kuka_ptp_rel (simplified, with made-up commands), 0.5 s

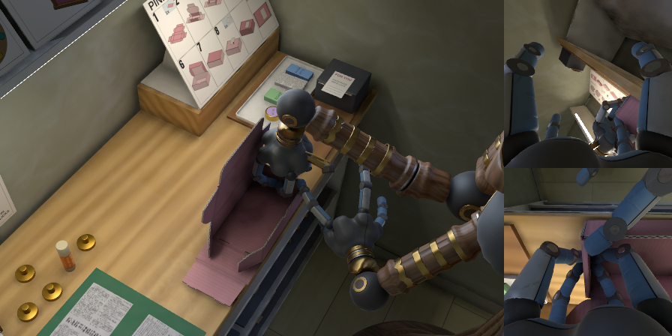R joints -63 9 49 106 -12 -106 -37, 573 -107 829, 11 -6 -99, 68 73 3, 11, tips 0 -17 171, 15 2 169, 4 14 169, -13 -4 169. L joints 78 -57 -26 99 52 -90 -151, 419 -155 830, 60 -79 -11, 20 28 -94, 195, tips 0 110 179, 110 0 179, 0 -110 179, -112 -6 178. Torso joints 458. Base. Camera 171 737 1983, 32 -56 -77, -85 -53 4

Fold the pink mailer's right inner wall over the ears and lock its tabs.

R: PTP_REL {A1 -0.05, A2 -0.08, A3 -0.01, A4 -0.01, A5 0.05, A6 0.06, A7 0.09}
R: GRIP(0.5)
R: SET_middle({middle_x -0.1, middle_y 1.1, middle_z 0.8})
L: PTP_REL {A1 -0.94, A2 2.24, A3 0.16, A4 -0.65, A5 5.14, A6 -3.27, A7 1.46}
L: SET_ring({ring_x 1.0, ring_y 6.5, ring_z 0.6})
